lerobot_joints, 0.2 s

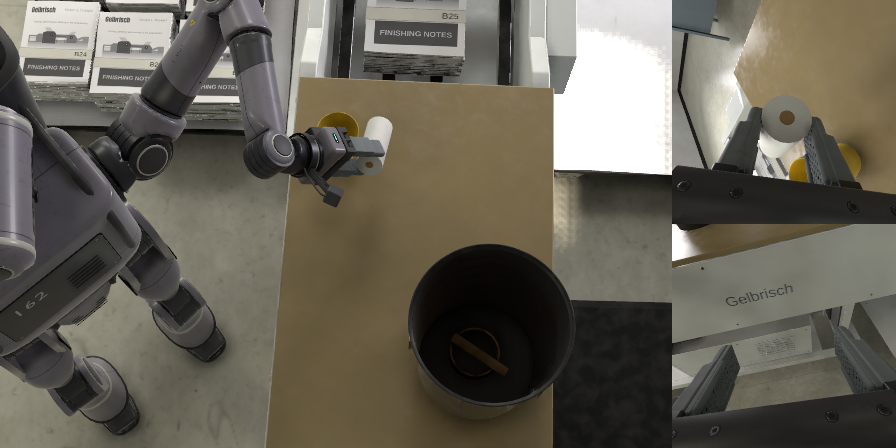R joints -11 43 62 142 -73 92 -12, 296 -323 1161, 65 59 -47, 67 -74 0, 94. L joints 22 120 -2 128 -101 97 11, 324 518 1228, 27 68 -68, -18 -66 -73, 43. Torso joints 435. Camera 838 98 2827, -27 18 -94, 65 75 -4
{"right_j1.pos": -11.5, "right_j2.pos": 42.5, "right_j3.pos": 62.2, "right_j4.pos": 142.0, "right_j5.pos": -73.5, "right_j6.pos": 91.7, "right_j7.pos": -12.3, "right_grip.pos": 100, "left_j1.pos": 22.3, "left_j2.pos": 120.0, "left_j3.pos": -2.3, "left_j4.pos": 127.5, "left_j5.pos": -101.3, "left_j6.pos": 96.5, "left_j7.pos": 11.0, "left_grip.pos": 46, "t1.pos": 435.3}

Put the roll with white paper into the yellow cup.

{"right_j1.pos": -11.5, "right_j2.pos": 42.5, "right_j3.pos": 62.2, "right_j4.pos": 142.0, "right_j5.pos": -73.5, "right_j6.pos": 91.7, "right_j7.pos": -12.3, "right_grip.pos": 100, "left_j1.pos": 37.2, "left_j2.pos": 117.8, "left_j3.pos": -10.3, "left_j4.pos": 130.0, "left_j5.pos": -101.9, "left_j6.pos": 95.0, "left_j7.pos": 12.2, "left_grip.pos": 35, "t1.pos": 435.3}
